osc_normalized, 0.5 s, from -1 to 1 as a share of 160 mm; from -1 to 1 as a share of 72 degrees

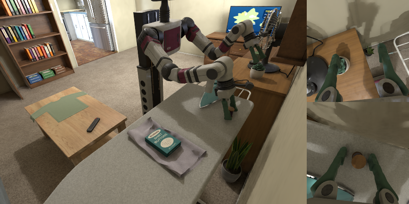R 631 -294 906, 34 1 -94, 2 -100 0, 58. L 605 194 991, 61 -11 -78, -11 -99 5, 100. Camera 765 -923 1367, -56 60 -57, 76 65 -6

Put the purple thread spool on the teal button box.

[0.000, -0.001, 0.000, 0.000, 0.000, 0.000, 0.66, 0.000, -0.001, 0.000, 0.000, 0.000, 0.000, -1.00]
